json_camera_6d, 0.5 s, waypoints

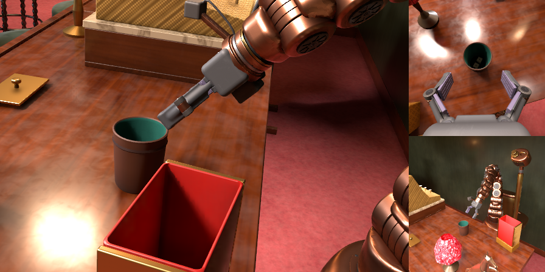R -37 -40 739, -68 50 54, 38 -40 84, 96. Camera 470, 11 -88 -47
{"arm": {"position": [-0.037, -0.040, 0.739], "rotation": [-0.630, -0.772, -0.085, 0.376, -0.399, 0.836], "gripper": 0.096}}

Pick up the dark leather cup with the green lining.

{"arm": {"position": [-0.082, 0.008, 0.785], "rotation": [-0.630, -0.772, -0.084, 0.376, -0.398, 0.837], "gripper": 0.096}}
